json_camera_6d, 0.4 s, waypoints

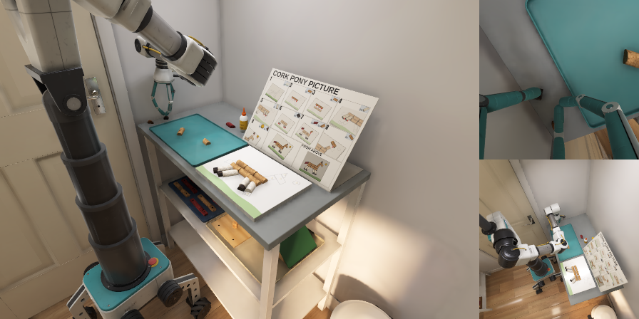R -334 -211 1209, -12 82 56, -31 50 -81, 22, tips 0 -38 199, 6 3 200, -6 3 200. Base. Camera 532, 0 -84 -55
{"arm": {"position": [-0.334, -0.211, 1.209], "rotation": [0.943, 0.269, -0.198, -0.313, 0.504, -0.805], "gripper": 0.022, "thumb": [0.000, -0.038, 0.199], "index": [0.006, 0.003, 0.200], "middle": [-0.006, 0.003, 0.200]}, "base": [0.000, 0.000, 0.000]}

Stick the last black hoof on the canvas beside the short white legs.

{"arm": {"position": [-0.350, -0.209, 1.241], "rotation": [0.955, 0.251, -0.158, -0.271, 0.524, -0.807], "gripper": 0.021, "thumb": [0.000, -0.038, 0.200], "index": [0.005, 0.003, 0.199], "middle": [-0.006, 0.003, 0.199]}, "base": [0.000, 0.000, 0.000]}
